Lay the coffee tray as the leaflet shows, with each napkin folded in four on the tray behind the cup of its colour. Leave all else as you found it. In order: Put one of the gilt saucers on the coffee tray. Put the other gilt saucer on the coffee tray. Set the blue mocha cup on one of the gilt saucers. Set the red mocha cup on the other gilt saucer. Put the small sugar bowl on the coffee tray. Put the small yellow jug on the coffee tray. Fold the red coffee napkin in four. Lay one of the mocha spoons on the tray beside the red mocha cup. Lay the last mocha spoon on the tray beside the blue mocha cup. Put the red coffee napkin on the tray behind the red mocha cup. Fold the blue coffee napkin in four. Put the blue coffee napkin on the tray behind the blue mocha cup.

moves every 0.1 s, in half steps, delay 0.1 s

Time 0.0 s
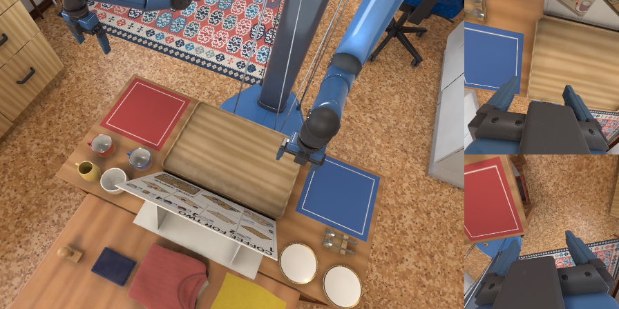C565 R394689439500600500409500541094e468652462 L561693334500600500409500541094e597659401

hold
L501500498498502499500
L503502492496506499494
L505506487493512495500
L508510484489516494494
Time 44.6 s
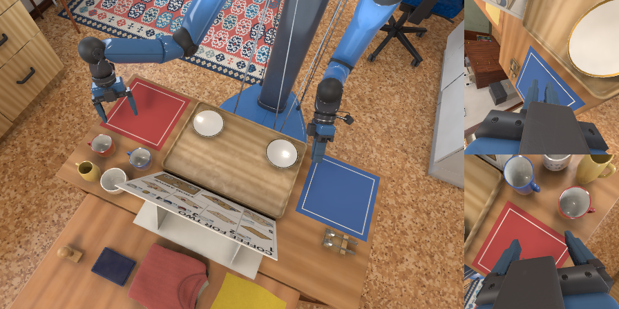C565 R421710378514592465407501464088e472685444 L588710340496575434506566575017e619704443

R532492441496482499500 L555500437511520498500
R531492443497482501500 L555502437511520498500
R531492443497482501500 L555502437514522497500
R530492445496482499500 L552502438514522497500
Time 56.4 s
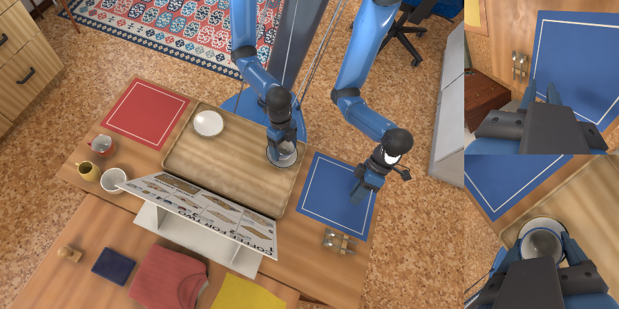C565 R562723357526591467422500438076e526699447 L611711311480587455536549579024e618701407

hold
hold
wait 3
R499492504
R495480509498498499500
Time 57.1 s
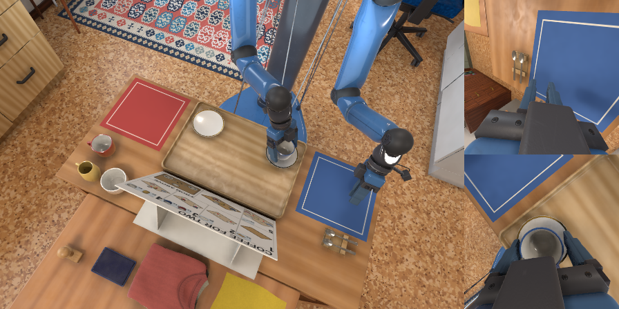C565 R562722357526591467422500438086e526699447 L611711311480587455536549579024e618701407

R489466513
R483454517500502500500
R470446519500508500500
R452448521500514500500
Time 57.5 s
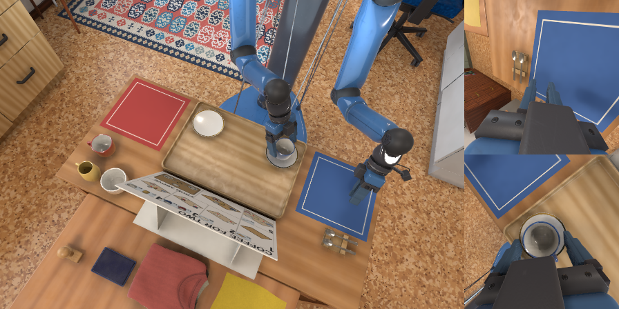C565 R559714360526590466421500438086e525699448 L611711311480587455536549579024e618701407

R435466515500522500500
R425484507498530499500
R425494503498534499500
R425496503498534499500
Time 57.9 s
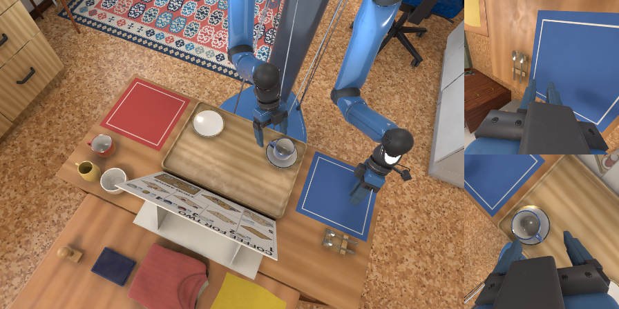C565 R544708363520590461411500454086e521701451 L611711311480587455536549579024e618701407

R425496503498532499500
R422496504498532499500
R422494504500534500500
R422494504499534502500
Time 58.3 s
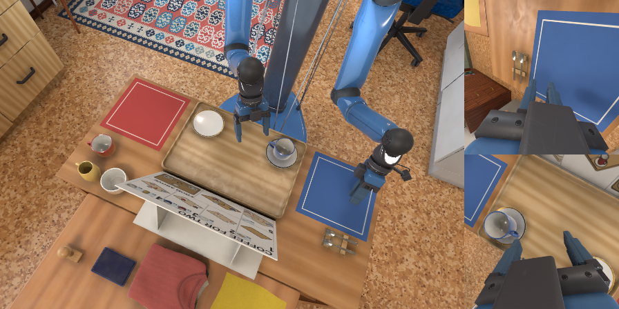C565 R527707364510589456402500478086e518702454 L611711311480587455536549579024e618701407

R420496503497532501500
R418496504498532499500
R414496503500534500500
R410498502500534500500
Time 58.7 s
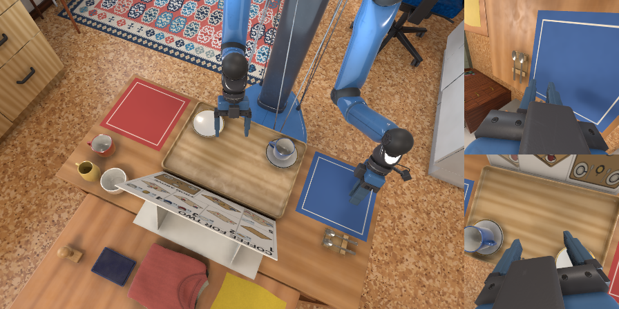C565 R509706365499589454400500503086e514702455 L611711311480587455536549579024e618701407

R406498500500532500500
R406498500500530500500
R407500499500530500500
R405502498500528500500
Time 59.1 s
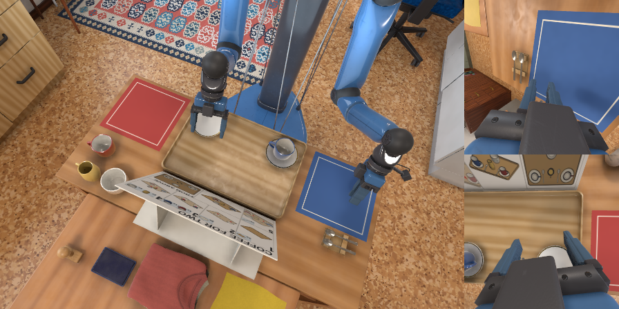C565 R488705365488589456404501527086e510701453 L611711311480587455536549579024e618701407

R403502497502526501500
R404502495502526501500
R407502494502526501500
R407502494502526501500
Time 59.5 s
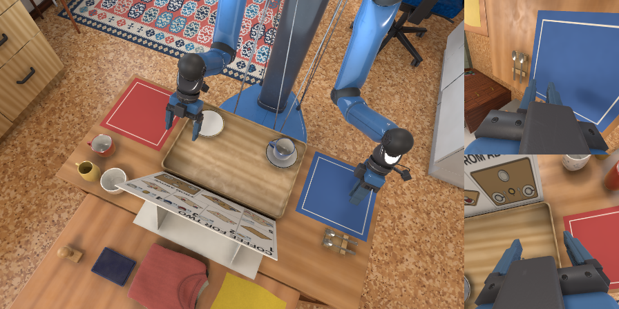C565 R467706364480589460411501546086e503699448 L611711311480587455536549579024e618701407

R408500497500526500500
R407500499500526500500
R405500498502526501500
R406502496502526501500
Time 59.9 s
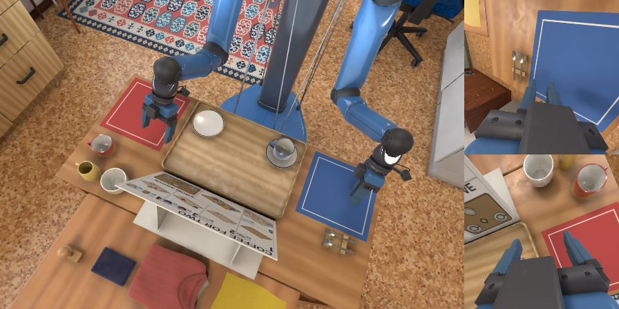C565 R446707364473590465422501563086e495695442 L611711311480587455536549579024e618701407

R408502497500526500500
R410500497500526500500
R416500497502522501500
R424500498502520501500
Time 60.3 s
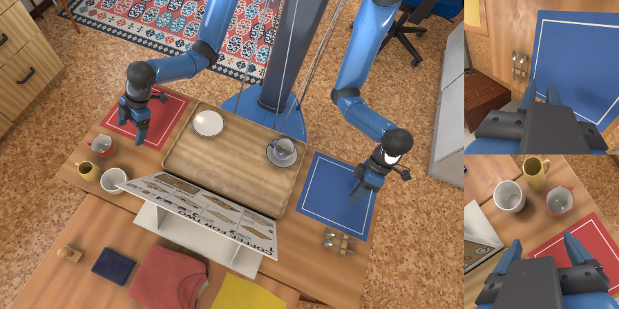C565 R425707363468590472436501577086e486689437 L611711311480587455536549579024e618701407

R437500499500518500500
R448500498500514500500
R463500497500510500500
R477498500500508500500
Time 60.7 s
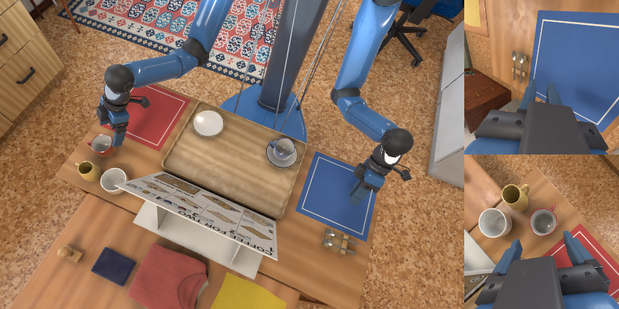C565 R412708363465591477446500584086e480684433 L611711311480587455536549579024e618701407

R489498500
hold
hold
hold
hold
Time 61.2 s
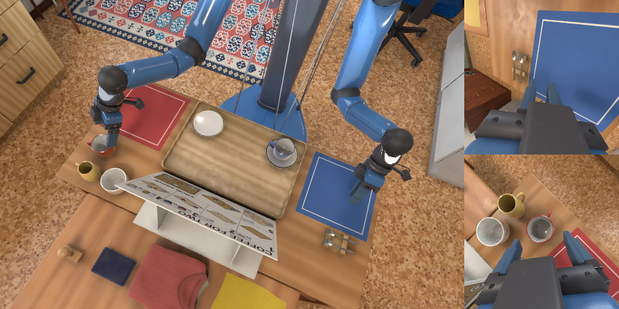C565 R410707363464591478448500586086e479683433 L611711311480587455536549579024e618701407

R499506497
R495514496
R491522495
R490530492
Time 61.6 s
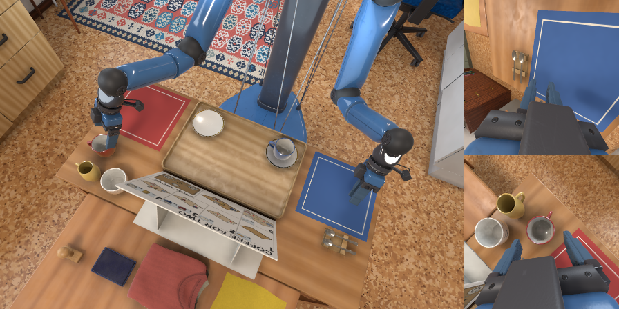C565 R409711362464591478448500586086e479683433 L611711311480587455536549579024e618701407

R486536491499500502500
R484538490
R484538490
R486534491
